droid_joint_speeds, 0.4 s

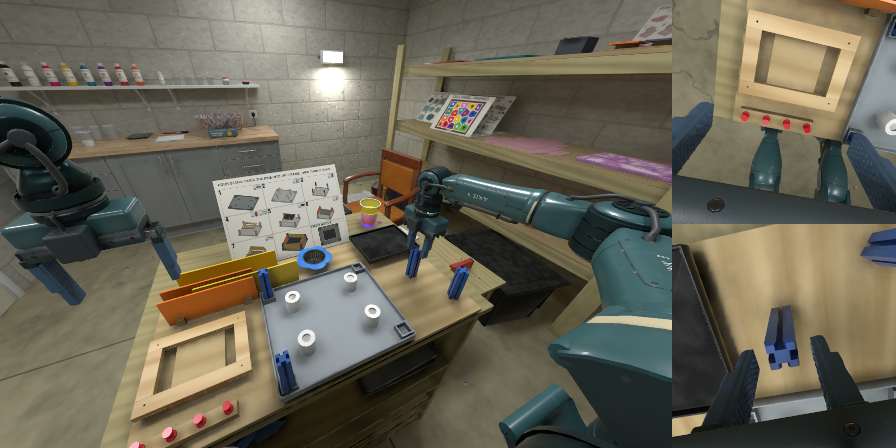R joints 85 66 -88 81 -92 87 102, 486 -449 123, 0 0 -100, -100 -5 0, 44. L joints 110 40 -93 100 -73 97 -119, 447 160 282, 0 0 -100, 0 -100 0, 110. Torso joints 406. Base. Head -23 33. Camera 111 -35 535, 77 -33 -54, -39 -92 0

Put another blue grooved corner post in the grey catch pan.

[-0.11, -0.03, -0.03, -0.05, -0.02, -0.13, 0.03, 0.60, 0.00, 0.00, 0.00, 0.00, 0.00, 0.00, 0.00, 0.00, 0.000, 0.000, 0.000, 0.000, 0.00, 0.00]
